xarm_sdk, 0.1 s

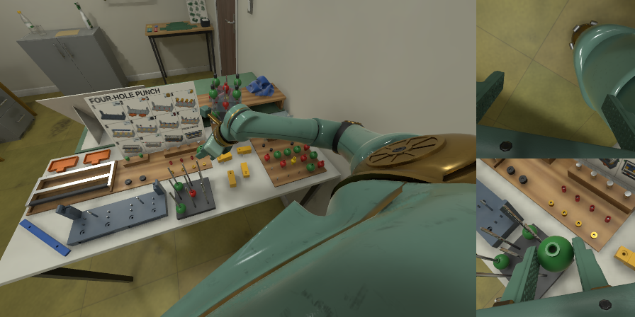R 474 -180 1002, 56 36 -75, 54 -84 0, 37. L 97 335 749, 0 0 -100, 0 -100 0, 110. Base. Head -38 51. Camera 109 -47 1418, 49 -39 -78, -62 -79 0
right.set_servo_cartesian([474.2, -180.3, 1001.8, 179.7, -41.8, 32.8])
right.set_gripper_position(288)
left.set_servo_cartesian([97.0, 335.5, 749.3, -180.0, 0.1, 0.0])
left.set_gripper_position(850)
base.move(0.0, 0.0, 0.0)
head.move(-38.2, 51.1)

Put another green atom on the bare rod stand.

right.set_servo_cartesian([484.5, -160.6, 998.4, 179.9, -42.3, 38.7])
right.set_gripper_position(205)
head.move(-38.1, 51.1)
